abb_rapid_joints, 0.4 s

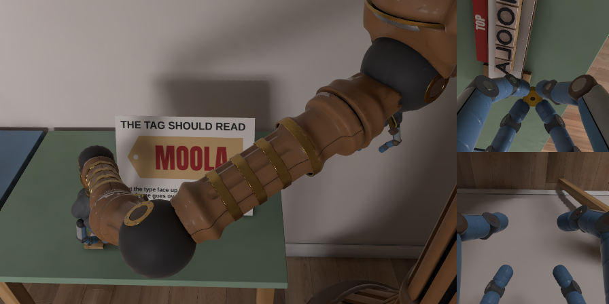R joints 86 54 -134 142 28 -91 59, 366 -208 99, 16 2 -99, 98 13 16, 90, tips 0 -55 179, 54 0 179, 0 55 179, -54 0 179. L joints 86 74 -111 92 61 -63 33, 578 667 81, 16 14 -98, -94 -28 -19, 19, tips 0 19 178, 19 1 178, 0 -20 179, -19 -1 178. Torso joints 521. Base. Camera -194 789 973, 61 -45 -66, -61 -79 -3
T_ROB_R: MoveAbsJ [86.5,54.5,-133.6,141.9,28.1,-91.5,58.8], vmax, fine, tool0;
T_ROB_R: g_MoveTo 90.3;
T_ROB_R: Set_thumb [0.0,-55.2,179.2];
T_ROB_R: Set_index [54.4,-0.1,178.8];
T_ROB_R: Set_middle [0.0,54.7,178.7];
T_ROB_R: Set_ring [-54.2,-0.1,178.8];
T_ROB_L: MoveAbsJ [86.4,74.0,-111.2,91.6,61.5,-62.8,32.9], vmax, fine, tool0;
T_ROB_L: g_MoveTo 18.9;
T_ROB_L: Set_thumb [0.0,18.8,178.3];
T_ROB_L: Set_index [19.2,0.7,178.3];
T_ROB_L: Set_middle [0.3,-19.7,178.7];
T_ROB_L: Set_ring [-19.5,-0.8,178.1];
Set_torso [521.2];
Set_base [0.0,0.0,0.0];

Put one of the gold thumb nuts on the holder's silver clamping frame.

T_ROB_R: g_MoveTo 90.4;
T_ROB_R: Set_index [54.8,-0.1,178.8];
T_ROB_R: Set_middle [0.0,55.1,178.8];
T_ROB_R: Set_ring [-54.6,-0.1,178.8];
T_ROB_L: MoveAbsJ [86.7,68.4,-104.4,90.4,57.6,-68.7,66.0], vmax, fine, tool0;
T_ROB_L: g_MoveTo 4.2;
T_ROB_L: Set_thumb [0.0,9.3,173.3];
T_ROB_L: Set_index [5.7,-0.4,170.9];
T_ROB_L: Set_middle [-0.2,-4.9,170.8];
T_ROB_L: Set_ring [-5.9,0.4,170.4];
Set_base [-0.1,0.0,0.0];
